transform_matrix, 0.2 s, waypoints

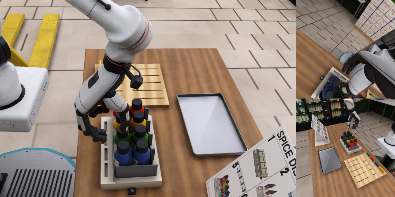R 480 -269 1037, 32 4 -95, -94 -14 -33, 39, tips 21 36 176, 34 97 178, 9 97 178, -14 57 94, -30 55 85. Base. Camera 534 -839 1644, 5 76 -65, 100 -1 6
matrix: 0.143 -0.936 0.323 0.480 -0.990 -0.138 0.040 -0.269 0.007 -0.325 -0.946 1.037; gripper: 0.039; thumb: 0.021 0.036 0.176; index: 0.034 0.097 0.178; middle: 0.009 0.097 0.178; ring: -0.014 0.057 0.094; little: -0.030 0.055 0.085
base: 0.000 0.000 0.000

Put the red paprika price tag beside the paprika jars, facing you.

matrix: 0.106 -0.936 0.335 0.478 -0.994 -0.101 0.032 -0.268 0.004 -0.336 -0.942 1.038; gripper: 0.040; thumb: 0.021 0.035 0.176; ring: -0.014 0.057 0.093
